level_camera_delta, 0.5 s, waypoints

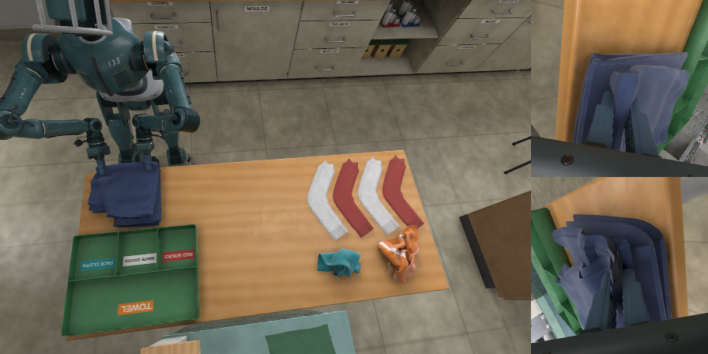R -634 1267 531, 9 67 -74, -8 74 67, 8. L -434 1266 561, 8 67 -74, 8 -74 -66, 13. Base. Camera 1323, 7 92 38, 100 -8 0

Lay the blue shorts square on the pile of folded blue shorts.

R500476498507500502497 L500477496508499501493 B500500500
